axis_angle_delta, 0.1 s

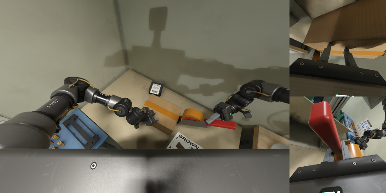R 293 -351 269, -49 79 -36, 32 55 77, 22. L 380 -76 150, 29 -62 -73, 91 42 0, 40. Base. Head 0 56. Camera 119 0 784, 56 0 -83, 0 -100 0

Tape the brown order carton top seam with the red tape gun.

right position: 0.5 0.5 -1.5; rotation: 0.84 -0.55 -0.06 1.9; gripper: 0.0
left position: 0.1 0.0 -0.8; rotation: 0.93 0.34 -0.17 0.8
head: 0.1 0.1
